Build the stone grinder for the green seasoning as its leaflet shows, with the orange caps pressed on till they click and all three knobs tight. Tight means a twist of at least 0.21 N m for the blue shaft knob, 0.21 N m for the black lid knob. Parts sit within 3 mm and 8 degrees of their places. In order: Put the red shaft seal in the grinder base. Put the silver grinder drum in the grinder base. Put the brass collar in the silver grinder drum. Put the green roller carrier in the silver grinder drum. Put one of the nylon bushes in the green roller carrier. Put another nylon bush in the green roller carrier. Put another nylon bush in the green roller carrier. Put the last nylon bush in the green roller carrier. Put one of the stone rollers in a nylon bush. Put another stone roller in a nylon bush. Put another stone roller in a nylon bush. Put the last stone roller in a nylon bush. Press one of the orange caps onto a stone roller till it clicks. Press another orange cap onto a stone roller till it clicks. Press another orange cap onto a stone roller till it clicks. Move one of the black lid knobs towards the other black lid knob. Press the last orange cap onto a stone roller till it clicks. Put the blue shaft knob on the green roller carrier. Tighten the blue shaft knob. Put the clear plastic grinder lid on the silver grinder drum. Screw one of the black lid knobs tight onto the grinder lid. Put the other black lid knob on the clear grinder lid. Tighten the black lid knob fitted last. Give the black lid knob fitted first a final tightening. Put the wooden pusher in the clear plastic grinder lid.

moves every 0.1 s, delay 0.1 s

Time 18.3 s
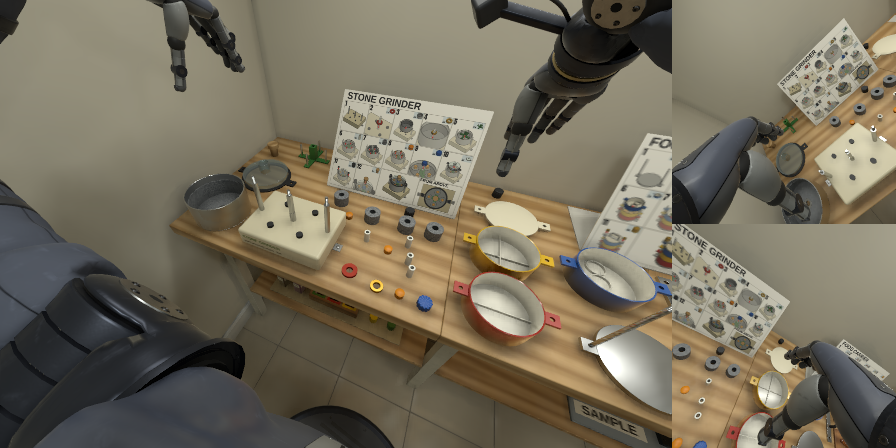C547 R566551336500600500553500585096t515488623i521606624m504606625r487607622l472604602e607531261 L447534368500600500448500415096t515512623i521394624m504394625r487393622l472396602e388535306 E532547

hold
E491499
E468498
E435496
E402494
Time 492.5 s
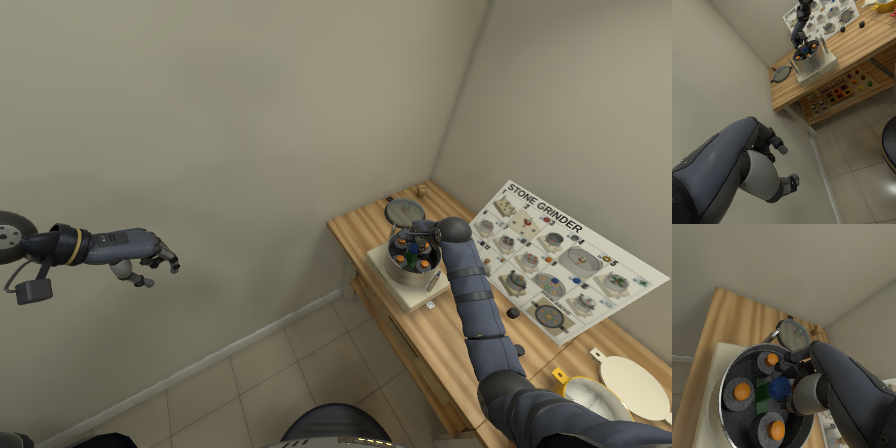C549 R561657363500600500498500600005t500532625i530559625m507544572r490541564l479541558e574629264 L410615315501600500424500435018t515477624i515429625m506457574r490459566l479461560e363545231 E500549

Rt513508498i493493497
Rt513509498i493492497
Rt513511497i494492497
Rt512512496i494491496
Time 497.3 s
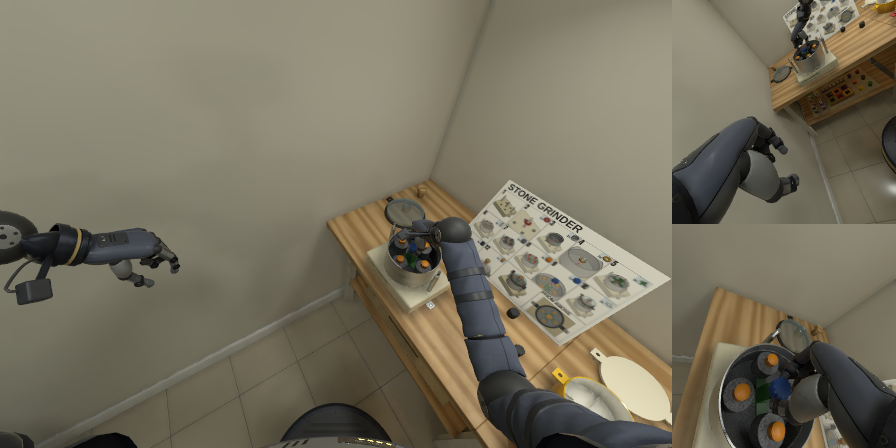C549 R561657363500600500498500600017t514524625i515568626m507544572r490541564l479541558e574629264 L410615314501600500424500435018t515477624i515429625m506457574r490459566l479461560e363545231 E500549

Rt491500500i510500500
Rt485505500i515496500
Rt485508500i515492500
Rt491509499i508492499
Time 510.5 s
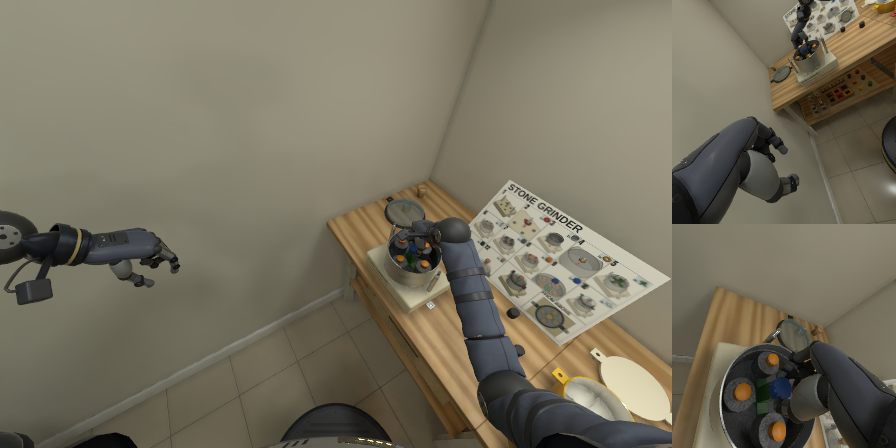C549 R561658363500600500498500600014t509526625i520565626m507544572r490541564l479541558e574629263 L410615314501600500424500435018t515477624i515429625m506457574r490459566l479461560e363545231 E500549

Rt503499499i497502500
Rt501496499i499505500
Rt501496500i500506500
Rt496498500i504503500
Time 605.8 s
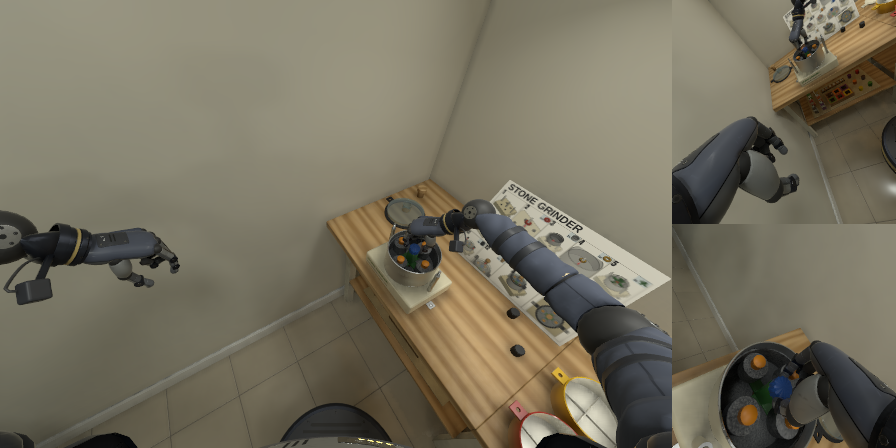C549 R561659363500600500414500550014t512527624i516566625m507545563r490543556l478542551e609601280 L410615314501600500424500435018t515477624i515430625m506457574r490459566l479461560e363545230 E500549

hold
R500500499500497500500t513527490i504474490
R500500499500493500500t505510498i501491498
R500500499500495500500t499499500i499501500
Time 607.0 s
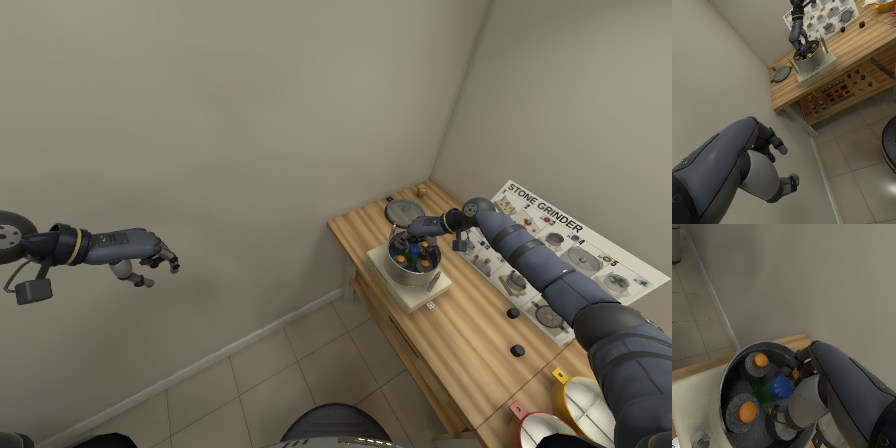C549 R561659363499600500410500544027t514518624i515576625m507544570r490541562l478540555e607601281 L410615314501600500424500435018t515477624i515430625m506457574r490459566l479461560e363545230 E500549

R501487500m500500503r500500502
R501479499m500500502r500500502l501500502
R500472499
R498468497500501500500r500499501l500500502
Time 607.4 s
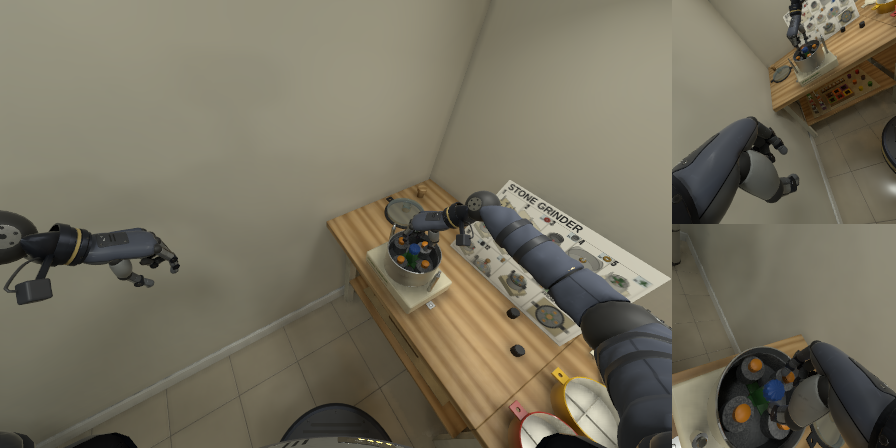C549 R562652363500600500410500544027t514518624i515575626m506544574r490541565l478540558e609599281 L410615314501600500424500435018t515477624i515430625m506457574r490459566l479461560e363545230 E500549

R496466494500503500500r500499501l500500502
R493467491499506500500
R490468488499509500500
R489469487500510500500
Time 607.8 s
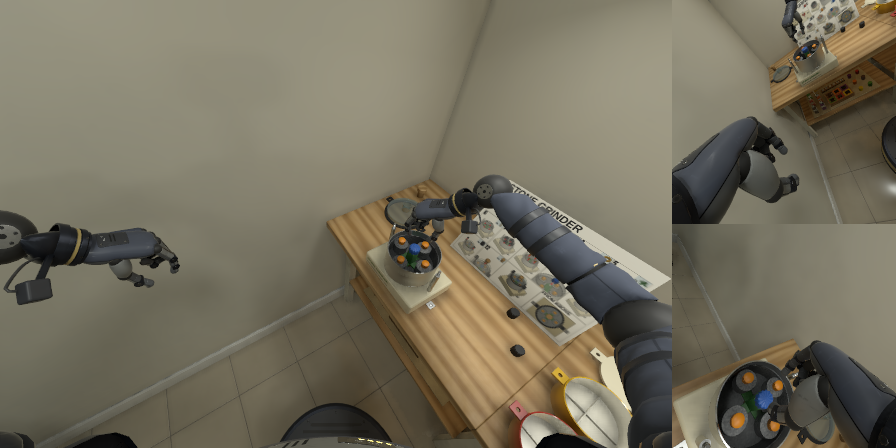C549 R559638360500600500413500550027t514518624i515575626m506544574r490540566l478539560e614595280 L410615314501600500424500435018t515477624i515430625m506457574r490459566l479461560e363545231 E500549

R489469486500510500500
R488469485500510500500
R488470486500510500500
R490473489500509500500
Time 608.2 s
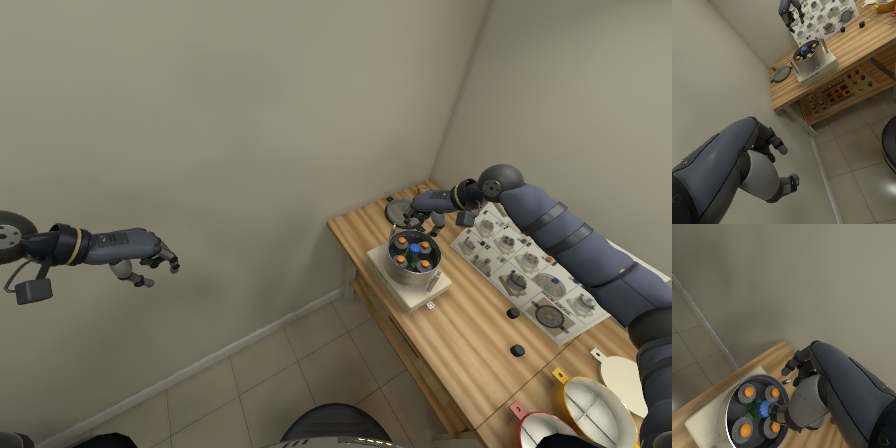C549 R554624354500600500422500563027t514518624i515575626m506544574r490540566l478539560e618591277 L410615315501600500424500435018t515477624i515430625m506457574r490459566l479461560e363545231 E500549

R492478491499507500500
R495485493499504500500
R497491496500502500500
hold
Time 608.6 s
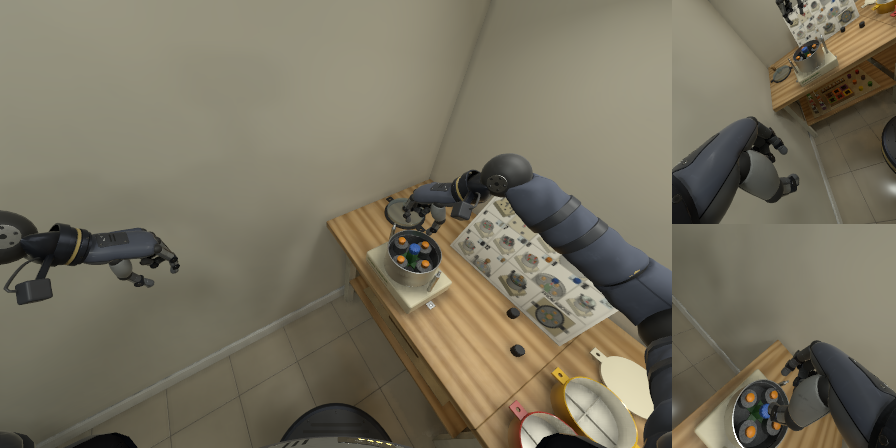C549 R551615350500600500428500570027t514518624i515575626m506544574r490540566l478539560e620588277 L410615314501600500424500435018t515477624i515430625m506457574r490459566l479461560e363545231 E500549

hold
hold
B500500498
B502500492
B505500481
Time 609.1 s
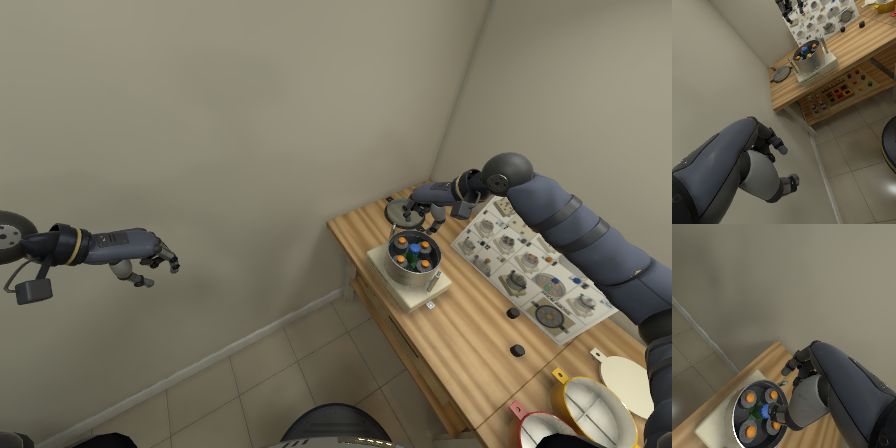C549 R551615350500600500428500570027t514518624i515575626m506544574r490540566l478539560e620588278 L410615314501600500424500435018t515477624i515430625m506457574r490459566l479461560e363545231 E500549

B508500470
R502501501 L502500502 B511500461
B513499452
L502500502 B515499444
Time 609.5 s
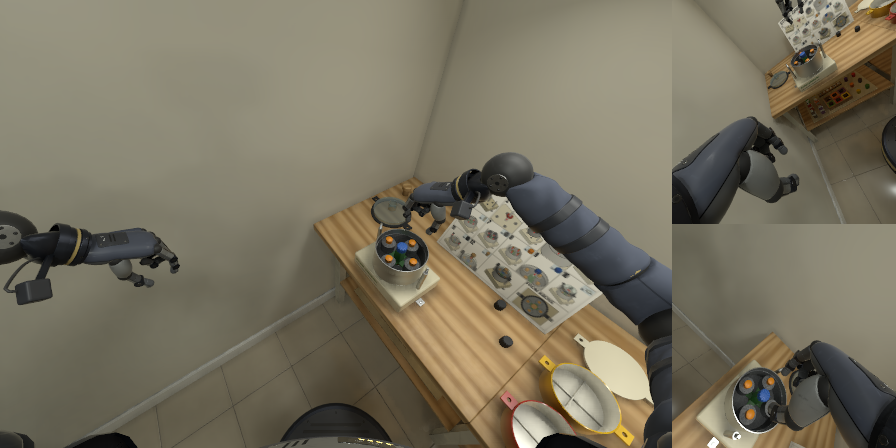C549 R551615350500600500428500570027t514518624i515575626m506544574r490540566l478539560e620588278 L411615315501600500424501435018t515477624i515430625m506457574r490459566l479461560e363545231 E500549

R501500500 B517499438
R501500500500501500500 B519499432
B520499426
R502501500 B521498423
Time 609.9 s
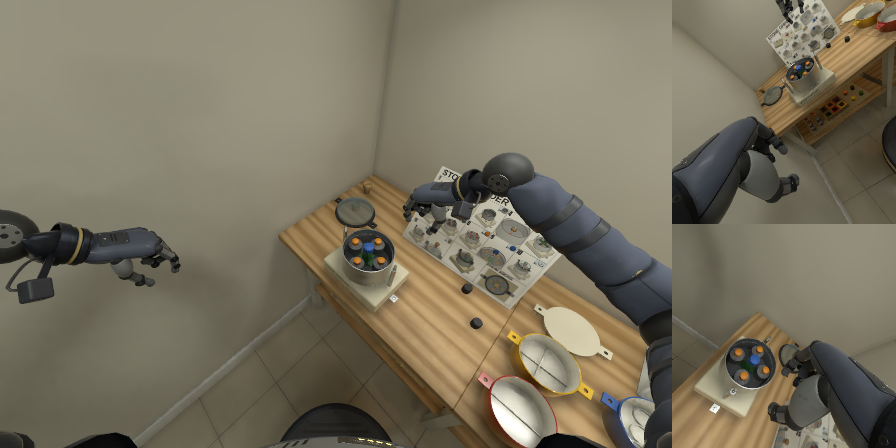C549 R551615350500600500429500570027t514518624i515575626m506544574r490540566l478539560e620588278 L411615315501600500424501435018t515477624i515430625m506457574r490459566l479461560e363545231 E500549

B521498421
B521498421
B521498422
R500499499 B521498424
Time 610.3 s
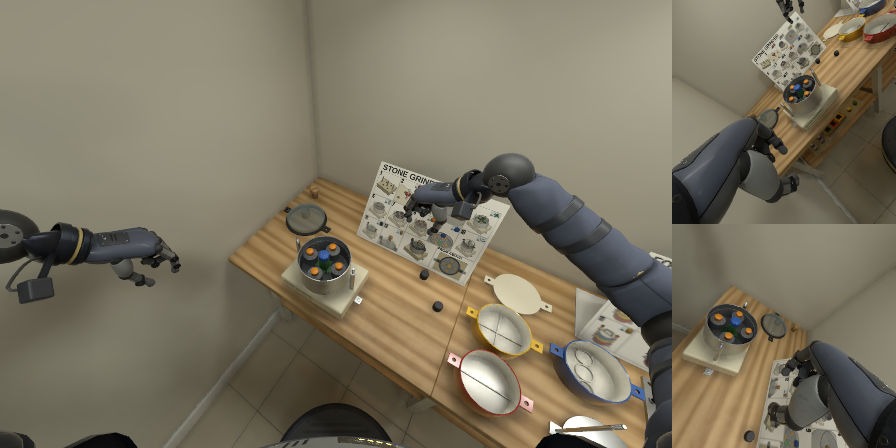C549 R552615350500600500429500570027t514518624i515575626m506544574r490540566l478539560e620588277 L411615315501600499424500435018t515477624i515430625m506457574r490459566l479461560e363545231 E500549

B520499427
B519499432
B517499437
B515499444
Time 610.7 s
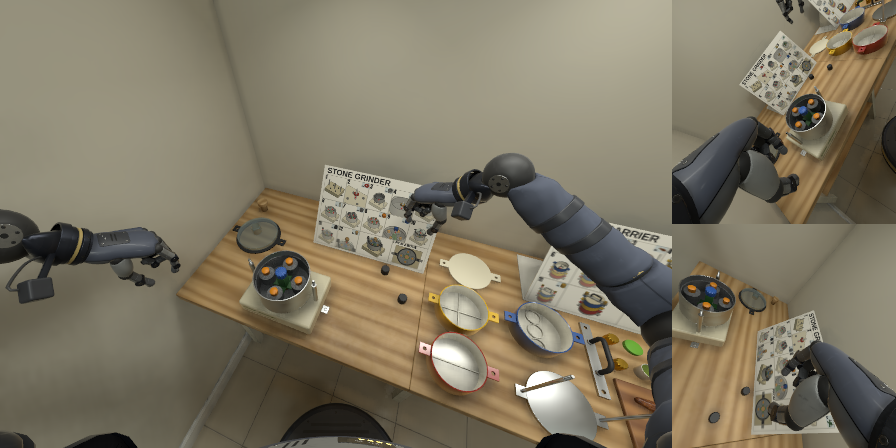C549 R551615350500600500429500570027t514518624i515575626m506544574r490540566l478539560e620588277 L411615315501600499424500435018t515477624i515430625m506457574r490459566l479461560e363545231 E500549

R499499499 B513499452
B510499461
B508499471
L499500498 B505500481
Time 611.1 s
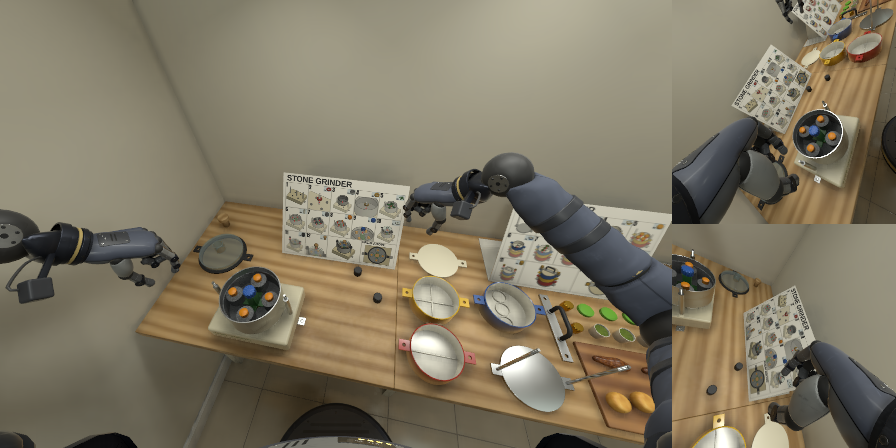C549 R551615350500600500429500570027t514518624i515575626m506544574r490540566l478539560e620588277 L411615315501600499424500435018t515477624i515430625m506457574r490459566l479461560e363545231 E500549

hold
R498500499500499500500 L498500498
hold
hold
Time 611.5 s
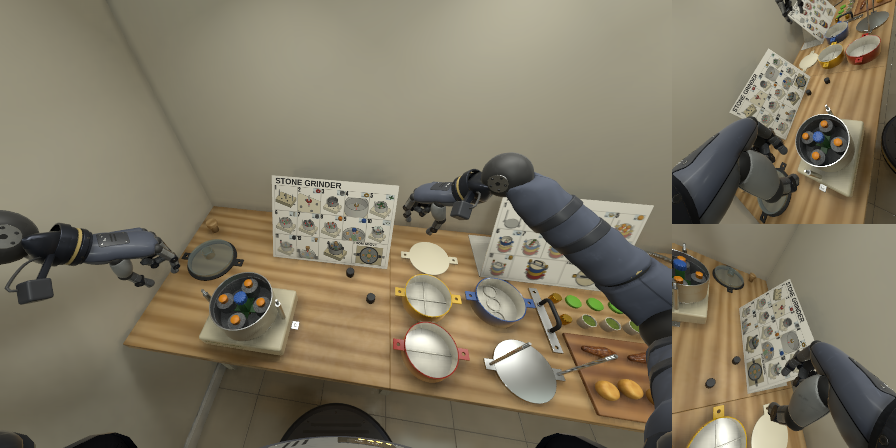C549 R551615350500600500428500570027t514518624i515575626m506544574r490540566l478539560e620588278 L410615314501600500424500435018t515477624i515430625m506457574r490459566l479461560e363545230 E500549

R501500501
R501500501 L501500501
hold
hold
